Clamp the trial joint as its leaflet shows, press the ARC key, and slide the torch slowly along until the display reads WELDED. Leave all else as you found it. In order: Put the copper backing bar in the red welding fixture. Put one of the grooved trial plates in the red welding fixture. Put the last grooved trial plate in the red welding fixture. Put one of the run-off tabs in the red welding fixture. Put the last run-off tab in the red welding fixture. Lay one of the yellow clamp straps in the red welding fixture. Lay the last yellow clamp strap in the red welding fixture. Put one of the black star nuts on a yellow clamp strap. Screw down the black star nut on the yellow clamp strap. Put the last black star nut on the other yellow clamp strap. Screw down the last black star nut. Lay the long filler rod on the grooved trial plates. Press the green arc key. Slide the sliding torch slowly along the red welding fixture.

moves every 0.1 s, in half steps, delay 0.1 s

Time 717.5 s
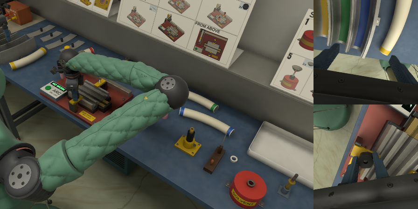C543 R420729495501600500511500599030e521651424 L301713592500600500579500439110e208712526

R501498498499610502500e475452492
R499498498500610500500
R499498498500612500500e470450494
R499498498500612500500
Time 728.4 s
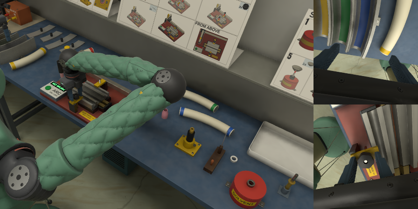C543 R420730495501600500548500588040e521650423 L301713592500600500579500439110e209712526

R501498498500388500500e517552523
R499498498500388500500
R499500496500390500500e516552519
R501498496500390500500
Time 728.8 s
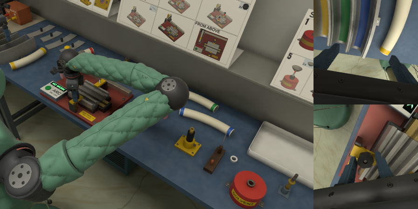C543 R420730495501600500470500595040e524660426 L301713592500600500580500439110e208712526

R501496498500390500500e512548518
R501498498500390500500
R501498498500390500500e510546517
R499500496500390500500
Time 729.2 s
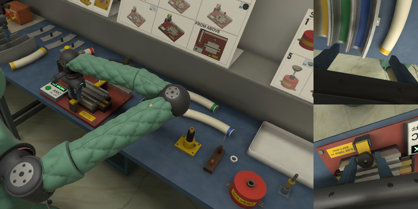C543 R420730495500600501410500545040e527669429 L301713592500600500579500439110e208712526

R499498496500388500500e506544518
R499498498500398500500
R501496498500432500500
hold
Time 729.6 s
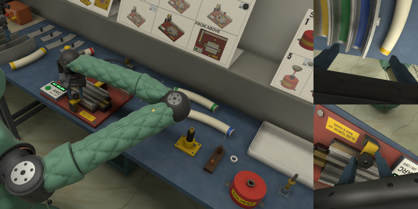C543 R420730495499600500405500468040e529677431 L301713592500600500579500439110e208712526

R501498496500496500500
hold
R501498498500500500460
hold
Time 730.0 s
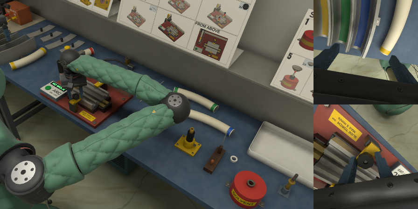C543 R420730495499600500406499466040e529678431 L301713592500600500580500439110e208712526

hold
hold
R501498496500508500500
R501498496500544500500e496482499
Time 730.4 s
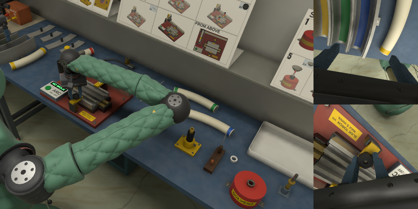C543 R420730495499600500405499468030e529677431 L301713592500600500580500439110e208712526

R501498496500584500500
R501498496500604500500e489462495
R501498496500610500500
R501498496500610500500e487460495
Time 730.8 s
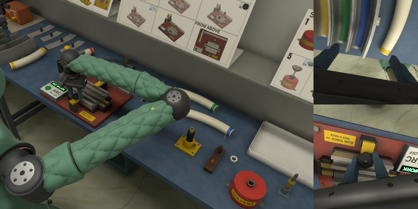C543 R420730495500600500410500544030e527669428 L301713592500600500580500439110e208712526

R501498496500608500500
R501498496500610500500e485458496
R501498496500610500500
R499498498500610500500e480456497
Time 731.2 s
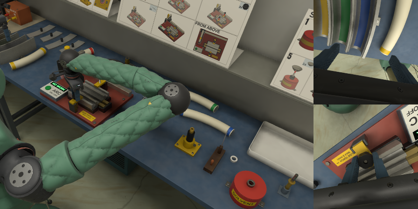C543 R420730495500600500459500591030e525660426 L301713592500600500579500439110e208712526

R499498498500612500500
R499498498500610500500e478454496
R499498498500610500500
R499498498500612500500e474450495
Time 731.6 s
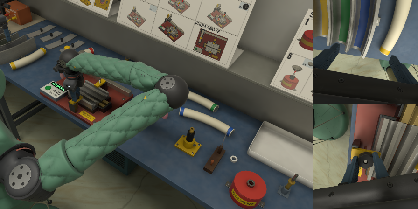C543 R420730495500600500537500593030e521650424 L301712592500600500579500439110e209712526

R501498498500610500500
R499498498500610500500e472450495
R499498498500610500500
R499498498500610500500e466448495
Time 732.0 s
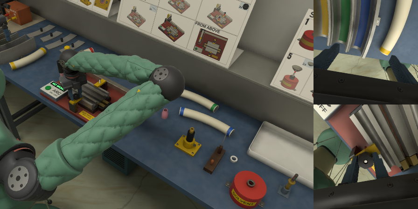C543 R420730495500600500596500528030e516639421 L301713592500600500580500439110e209712526

R499498498500608500500
R501498498500608500500e460444494
R501498498499610502500
R501498498499610502500e452442494
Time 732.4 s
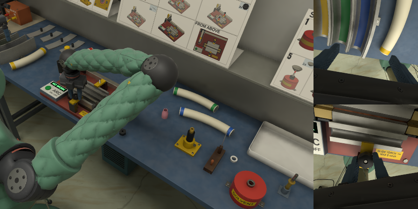C543 R420730495500600500592500461030e508627418 L301713592500600500579500439110e208712526

R501498498499612502500
R499498498500610500500
R501498498500608500500e439442495
R501498498500610500500
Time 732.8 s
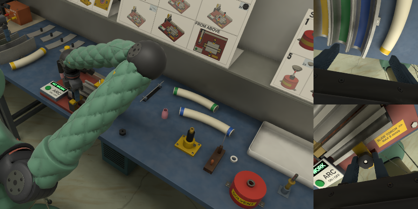C543 R420730495499600499537500407030e496614414 L301713592500600500579500439110e209712526

R501498498500610500500
R501498498500612500500
R501498498500606500500
R501498498500568500500
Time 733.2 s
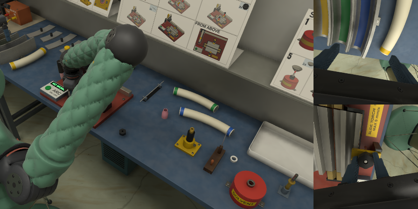C543 R420730495499600500456500410032e481601411 L301713592500600500580500439110e209712526

R501496496500528500500
hold
hold
R501496496500502500510
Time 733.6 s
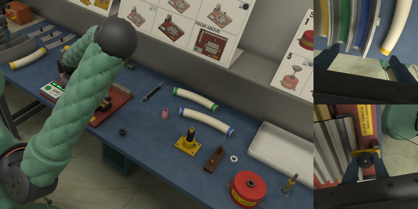C543 R420730495499600500451500413031e478600411 L301713592500600500579500439110e209712526

R501496496500502500508
hold
hold
hold
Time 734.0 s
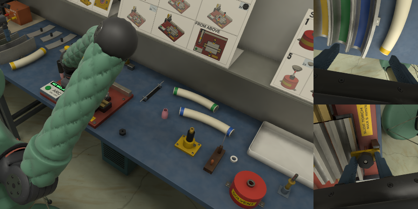C543 R420730495499600500450500413039e478599410 L301712592500600500579500439110e209712526

hold
R501474498
R501452496499498502500
R511452490499490502500
R523466490502480501500
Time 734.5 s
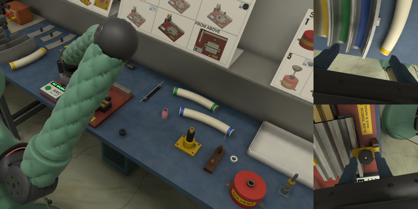C543 R420724495498600500451499413039e481599405 L301713592500600500579500439110e209712526

R532482488502470501500
R537494483500464500500
R540502479500462500500
R541502478501460498500
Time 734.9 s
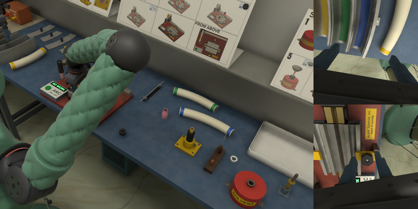C543 R428721492498600500475499403039e492605400 L301713592500600500580500439110e209712526

R539500475501460498500
R539502475500462500513
R542504474500462500500e545534477
R542504472500462500500
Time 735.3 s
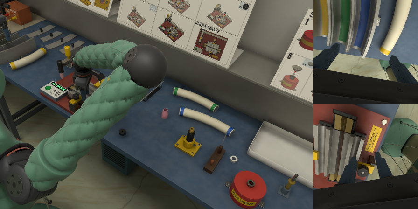C543 R435722488498600500500500400039e502612393 L301713592500600500580500439110e208712526

R541504469501462498500
R541506469501460498500
R540508471500460500500
R542510472500462500500
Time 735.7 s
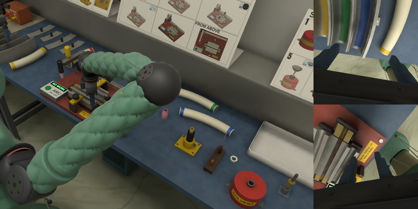C543 R444724482499600499529500404052e512620385 L301713592500600500580500439110e209712526

R542512472500464500500
R541512469502462499500
R541514469502460499500e535540470
R540516471500462500500e530538473
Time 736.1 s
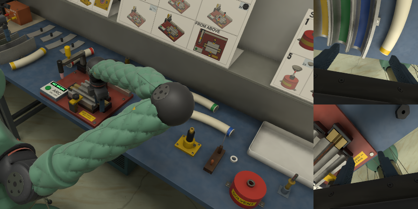C543 R454727475499600500557501418052e520629376 L301713592500600500580500439110e208712526

R542518474500462500500
R540518473501462498500
R540518473501462498500
R540520471500462500500
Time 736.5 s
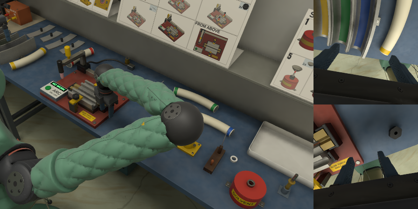C543 R461731471499600500575500434052e527638368 L301713592500600500579500439110e208712526

R540520473500462500500e524540471
R538518475501462498500e522540473
R535514476501462498500e531562475
R535512476500462500500e534572472
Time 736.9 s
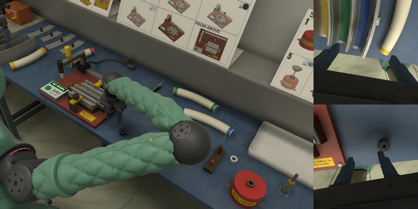C543 R469735466500600500591500458052e533649360 L301713592500600500579500439110e208712526

R537510477500462500500
R535512478500464500500
R528516480501468498500
R520518485501474498500
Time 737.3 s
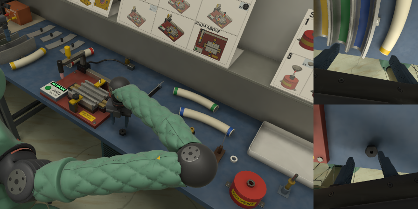C543 R476738462500600500599500483052e536659352 L301712592500600500579500439110e208712526

R513514491500486500500
hold
R501498498500500500500
hold
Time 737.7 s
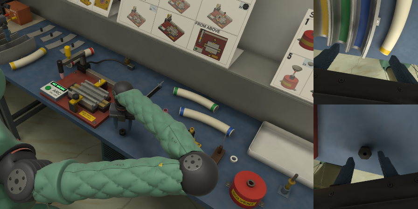C543 R479741460500600499600500493052e537662351 L301713592500600500580500439110e208712526

hold
hold
R499508496500484500500
R499518498500470500500e505506514
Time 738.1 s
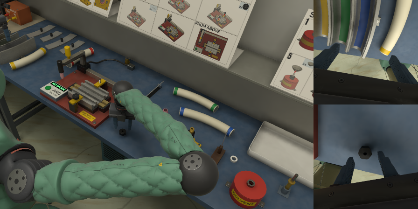C543 R478741460500600499600500497052e537662351 L301713592500600500579500439110e208712526

R499524498500468500500e506510516
R499528498500472500500e506510516
R499532496500484500500e506512516
R499530496e506510516
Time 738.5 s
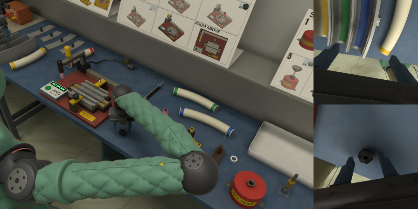C543 R478747460500600499599500516052e538664353 L301713592500600500579500439110e208712526

R499518498
R501506498
hold
R501498498502500501460
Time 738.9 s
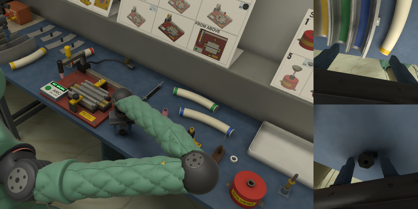C543 R478750460500600499599500516052e539665354 L301713592500600500579500439110e208712526

R501498498502500501460
R501498496500500500460
R501498496500500500469
hold
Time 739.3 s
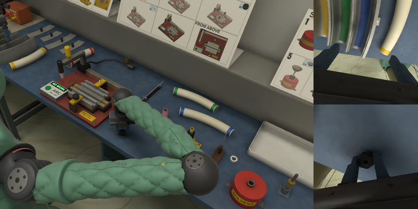C543 R478750460500600500599500516031e539665354 L301713592500600500580500439110e208712526

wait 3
R500482500
R497466503500496500500
R486458521500484500500
R477460540500474500500e490462562
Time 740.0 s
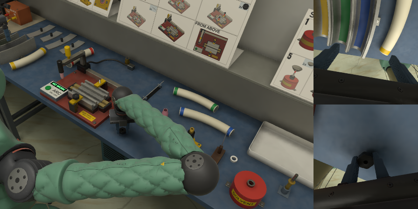C543 R478746461500600500598500518031e538663355 L301713592500600500580500439110e208712526

R471464555500466500500
R468464560500464500500
R468466558500464500500
R468462560502462501500e486472579
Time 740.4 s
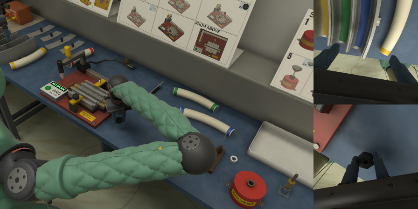C543 R471739473501600499591500541031e536656370 L301713592500600500580500439110e208712526

R467458562502462501500e482472578
R466458561502462501500e482476578
R465460563500462500500e483482580
R467464564500462500500e481484582
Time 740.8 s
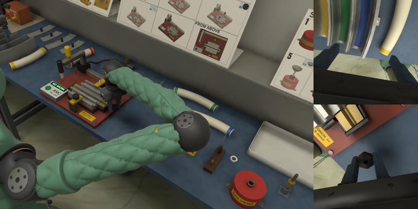C543 R464731486501600500576500565031e532650385 L301713592500600500579500439110e208712526

R466470566500462500500e481490582
R465474565502462501500e478494583
R465480565502464501500e478498583
R464484567502464501500e478502585
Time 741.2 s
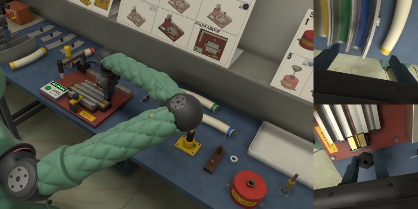C543 R456725503501600500553500585031e528648401 L301713592500600500579500439110e208712526

R464486567500462500500e476504587
R464486567500462500500e474508584
R464482567502462501500e473510582
R465480565502464501500e472508577
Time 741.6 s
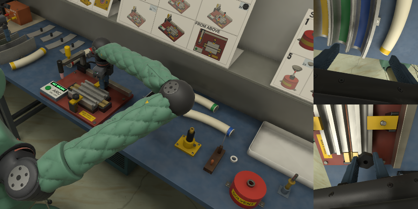C543 R449722516501600500531500595031e523648417 L301713592500600500579500439110e208712526

R469484556502468501500e474510570
R473492547500472500500e476512562
R484506529500482500500e484516545
R492516514502490501500e492516531
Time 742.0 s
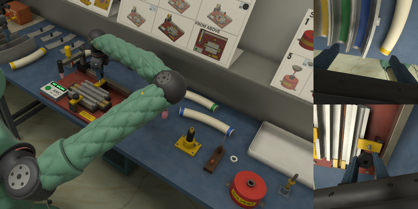C543 R443721528501600500509500600031e519650427 L301713592500600500579500439110e208712526

R499512502
R501504498
hold
hold
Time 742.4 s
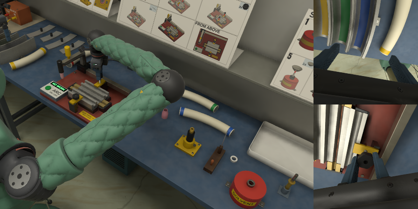C543 R443723529500600501507499600031e519650428 L301712592500600500579500439110e208712526

R501506498
R501514496498500499500
R501518496
R501518496
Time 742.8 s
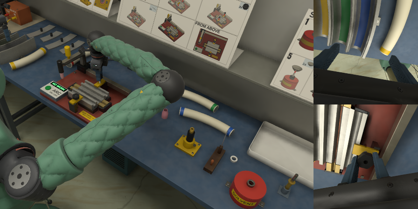C543 R443726529501600500507500600031e519652429 L301713592500600500580500439110e208712526

R501518496
R499516498
R499510498
hold
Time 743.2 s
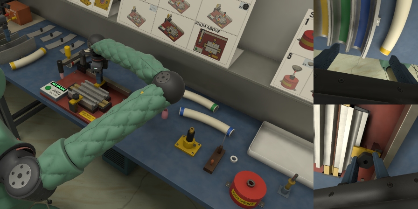C543 R443729529500600500507500600031e519653430 L301713592500600500579500439110e208712526

hold
R501502496500544500500e488486507
R501502496500588500500
R501502496500608500500e476464506
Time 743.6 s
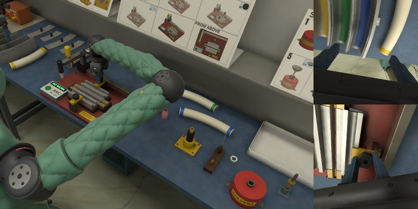C543 R443729529500600500536500593031e518650429 L301713592500600500579500439110e208712526

R501502496500612500500
R501502498500612500500e469458507
R501502496500610500500
R499502498500610500500e464454505
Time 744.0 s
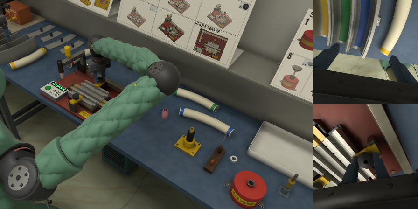C543 R443729529500600500592500540031e513640428 L301713592500600500579500439110e208712526

R501502496500612500500
R501502496500610500500e459454508
R501502496500608500500
R499502496500608500500e450450510
